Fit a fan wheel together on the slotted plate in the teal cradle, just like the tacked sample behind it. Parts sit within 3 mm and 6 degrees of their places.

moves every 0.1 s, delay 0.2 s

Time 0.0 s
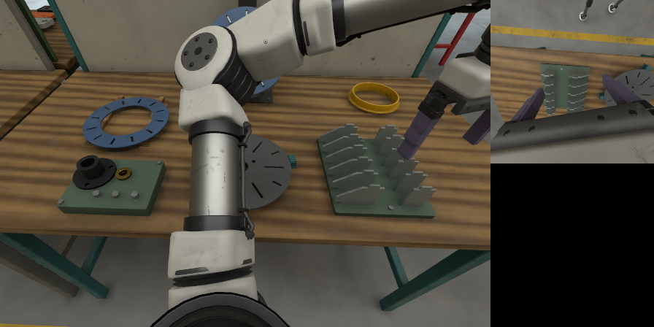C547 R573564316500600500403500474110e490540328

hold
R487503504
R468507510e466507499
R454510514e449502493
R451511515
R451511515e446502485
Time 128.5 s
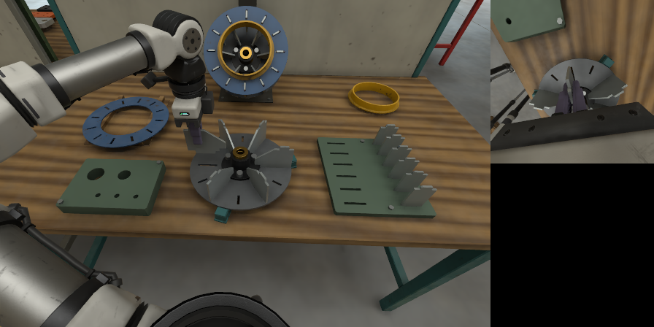C547 R472599356500600500503500600005e420544282

R500514500
R500507499
hold
R500499500
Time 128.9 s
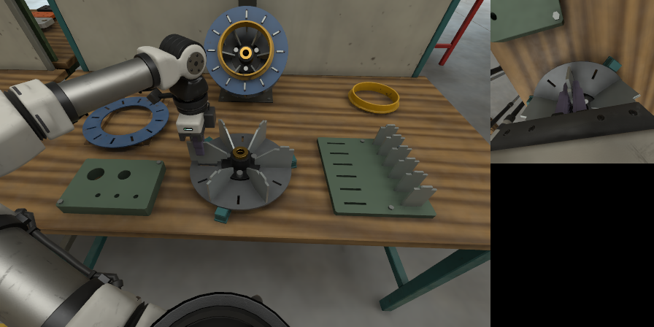C547 R472607356500600500503500600005e419548283

hold
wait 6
R500501500
R499502500
hold
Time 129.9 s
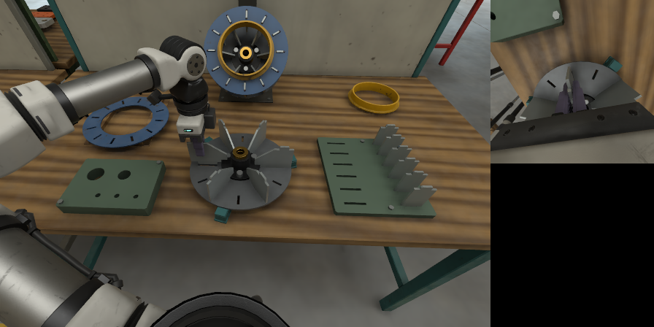C547 R472607356500600500503500600005e419548283

hold
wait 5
R500500499
R500501499
hold
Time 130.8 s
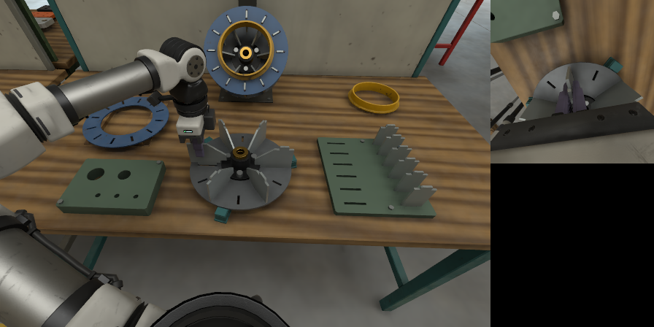C547 R472608356500600500503500600005e419548283

hold
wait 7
R499501500
R499502500
R500503500
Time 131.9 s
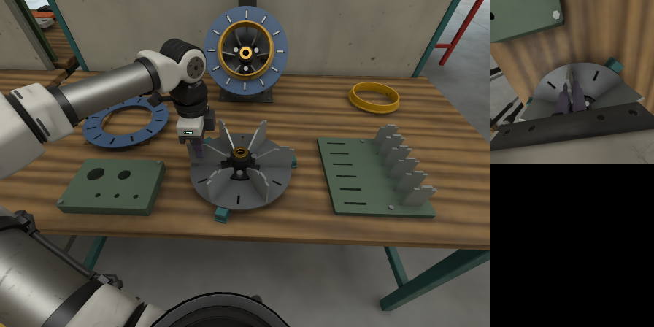C547 R472608356500600500503500600005e419549283

R501502500
hold
R500500500
hold
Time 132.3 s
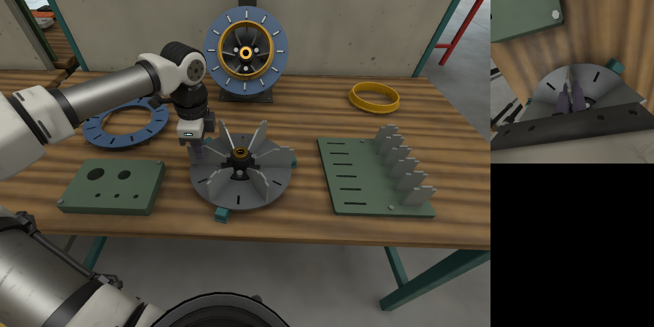C547 R472609356500600500503500600005e418549283

hold
R500500500
R500501500
R500502500
R500502500
hold
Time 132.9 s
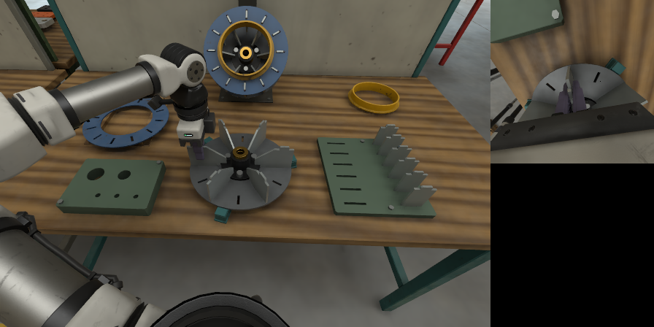C547 R472610356500600500503500600005e418549283

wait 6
R500501500500500500515
R500501500500500500513
hold
hold
hold
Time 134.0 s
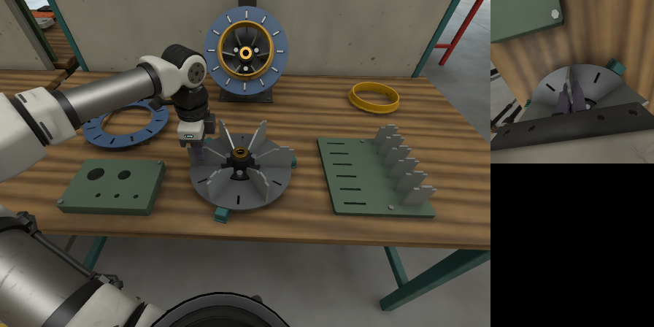C547 R472611356500600500503500600010e418549283

hold
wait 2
R500491500
R500481500e501495499
R500472500
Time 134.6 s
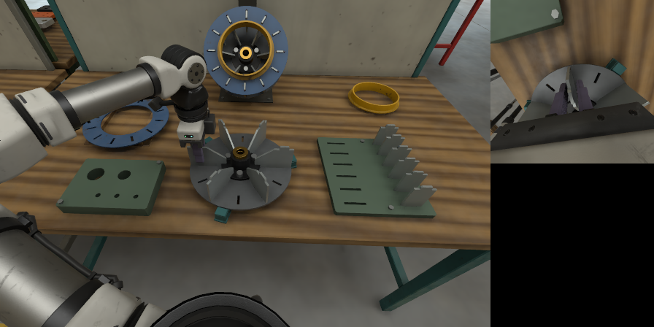C547 R472610356500600500503500600018e418550283

R502468500
R516471503
R532477506e513496522
R544488508e516506533
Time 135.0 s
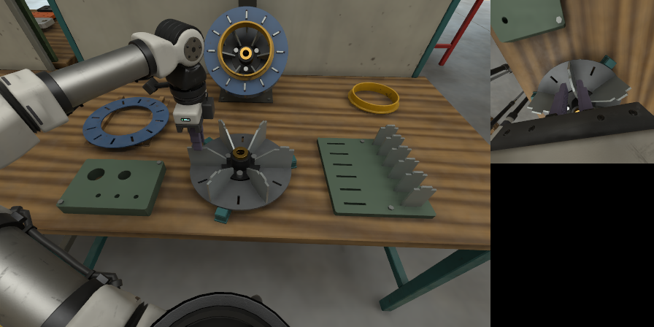C547 R473599356500600500503500600018e420546282

R549497509
R552500510
R553500510e530496534
R553500510
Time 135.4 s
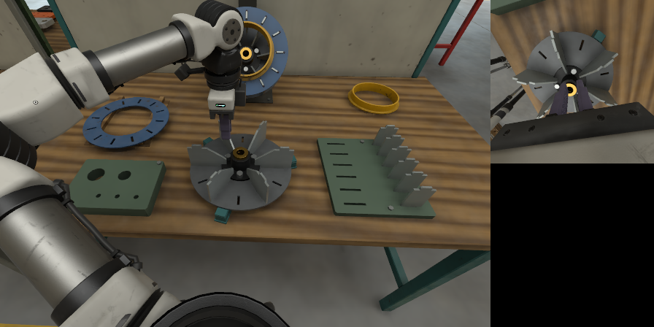C547 R492594360500600500503500600018e427545294

R552500511
R553500510
R553501510
R552500511
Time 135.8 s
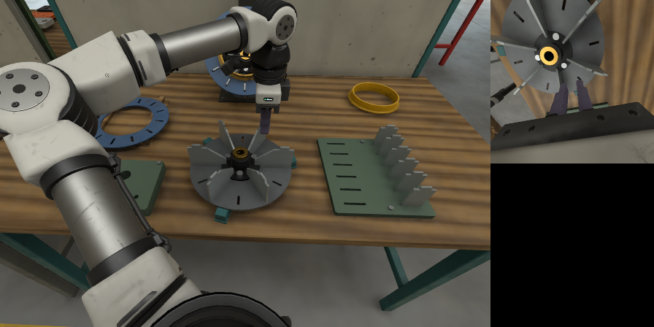C547 R514594364500600500503500600018e440543308

R552500511e542503525
R553500510
R553500510
R553498509
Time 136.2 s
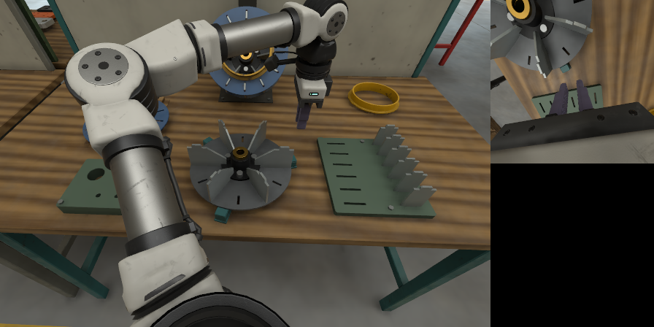C547 R537594369500600499503501600018e458542320

R552499509
R551500509
R551501510
R552500510
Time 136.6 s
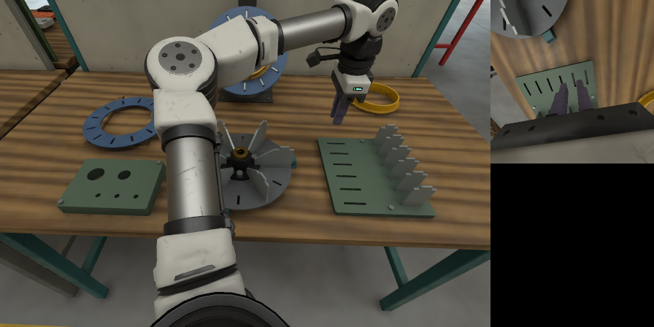C547 R562594373500600499503501600018e484544329

R552500510
R551501510
R548502510
R542506508
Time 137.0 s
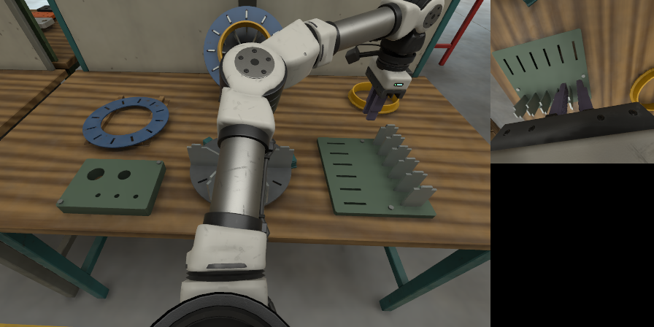C547 R581594377500600499503501600018e502546330

R534512507
R521517505
R509518503
R501512502
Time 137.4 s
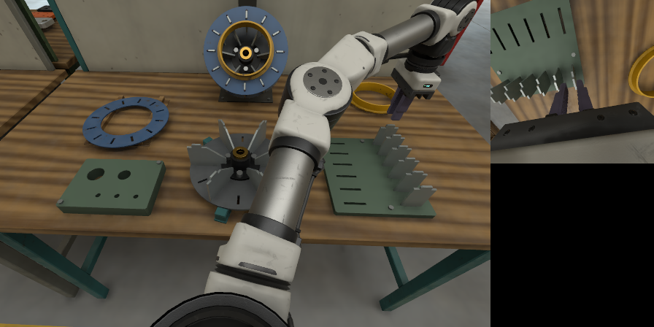C547 R598597380500600499503501600018e525552327

hold
hold
hold
hold
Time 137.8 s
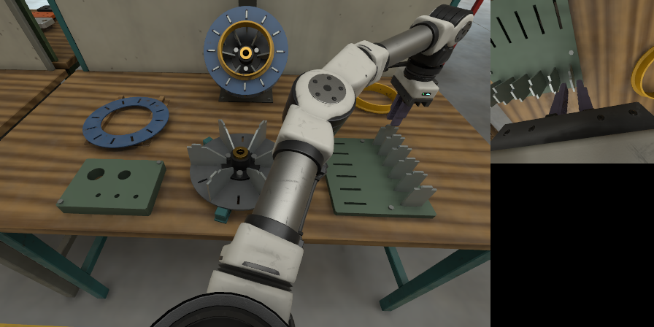C547 R599601381500600500503500600018e527554327

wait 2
R501507500
R501516499
R500524500
R500526500
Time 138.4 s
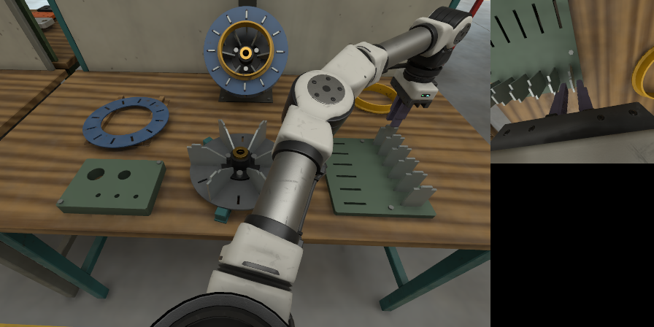C547 R599603381500600500503500600018e527555328

R500523500
R500517500
R500509501
R500503500
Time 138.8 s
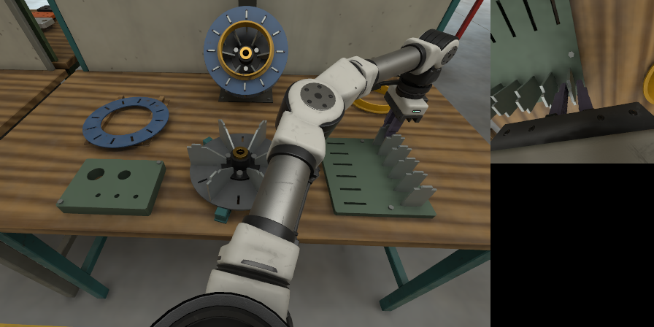C547 R599614380500600500503500600018e525560329

hold
R500499500500500500482
hold
hold
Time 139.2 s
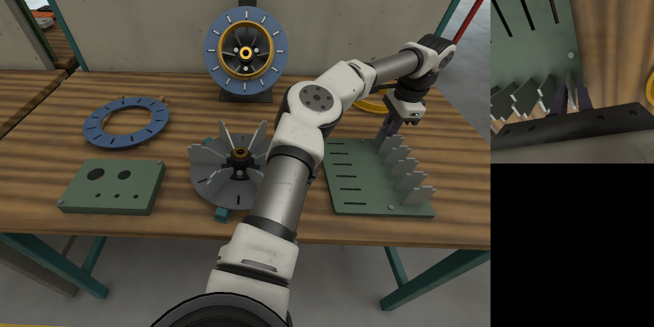C547 R599615381500600500503500600018e525560330

hold
hold
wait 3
R500493500
R500486500
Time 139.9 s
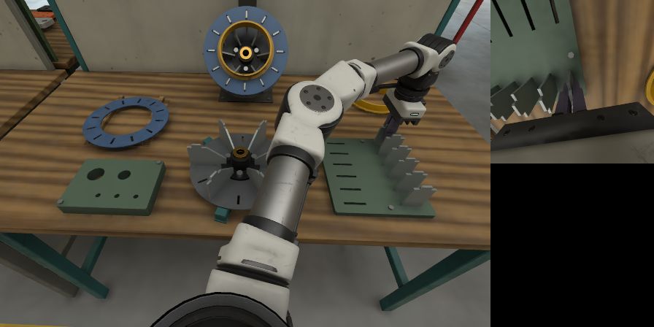C547 R599615380500600500503500600005e525560330

R500478500
R500473500
R500467500
R499463499
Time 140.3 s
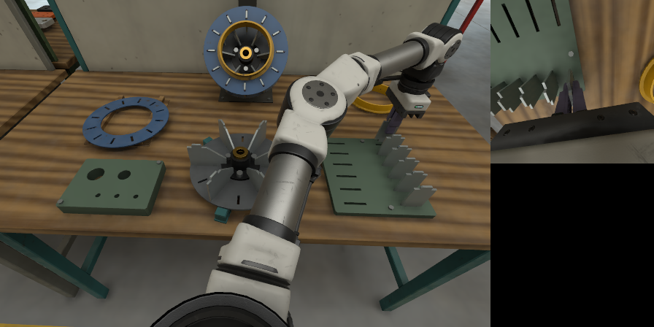C547 R599608381500600500503500600005e525558329

R493459496500503500500
R485461493500505500500
R471472487500507500500
R459486479500508500500
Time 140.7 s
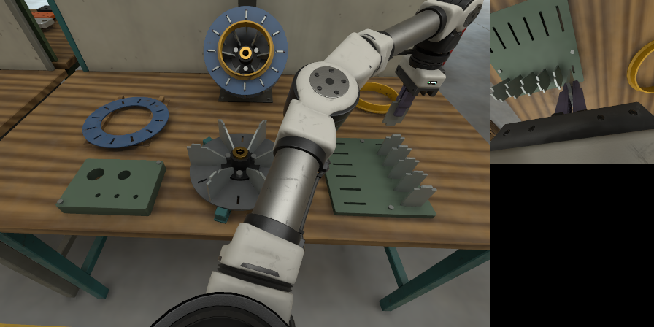C547 R597592380500600500506500600005e527551326

R452496477499508500500
R452500476499508500500
R452501477499509500500
R452500476499509500500e443496496
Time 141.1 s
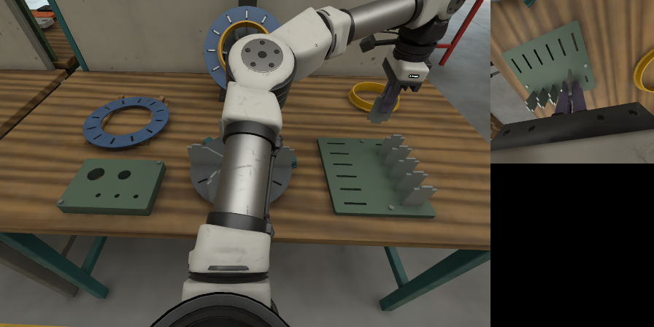C547 R580587371500600501517499598005e505543329

R451500476499508501500e446504495
R451500476499508501500
R452500477499509500500
R452499476499509500500
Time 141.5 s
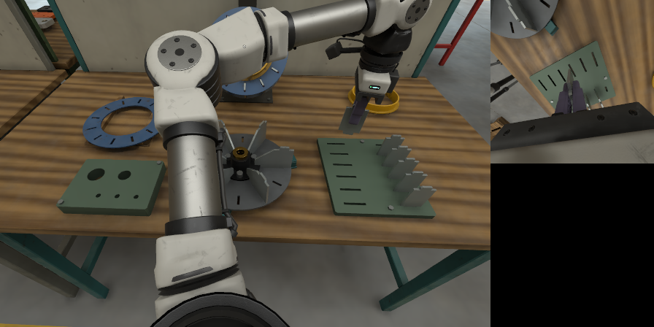C547 R560587361500600501529499596005e480541327

R453500476499508500500e452504482
R453500477499508500500
R452500478499509500500
R453502478500509500500
